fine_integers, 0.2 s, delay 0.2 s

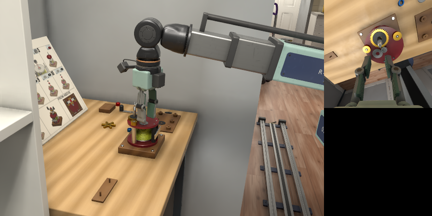R 671 12 115, 0 0 -100, -50 -87 0, 32. Base. Camera 557 847 466, 8 -93 -36, -99 -10 4
67136,1234,11501,-30364,8053,-24,3184,0,0,0

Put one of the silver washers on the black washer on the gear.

67043,1297,9898,-30361,8063,-17,3187,-2,-19,2
